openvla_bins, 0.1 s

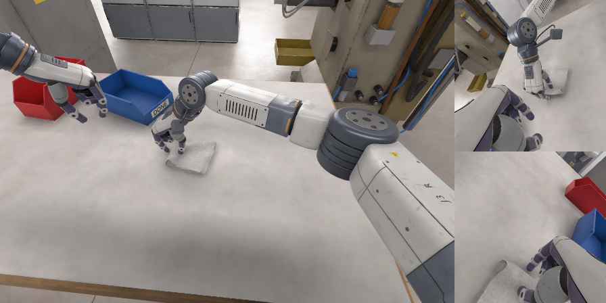R -156 -6 642, 5 68 73, -97 -13 19, 15, tips 15 26 124, 15 68 125, 7 43 74, -10 40 66, -21 39 59. L -303 -82 500, 0 68 73, -89 34 -31, 13, tips 15 -27 124, 15 -67 126, 6 -44 74, -10 -41 66, -22 -39 59. Base. Camera 485, 0 -68 -73

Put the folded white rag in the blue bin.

129 128 128 128 128 128 16 128 134 126 129 122 126 129 128 126 128 128 128 128 128 127 128 128 128 128 128 128 34 128 128 128 128 128 128 128 128 128 128 128 128 128 128 128 128 128 128
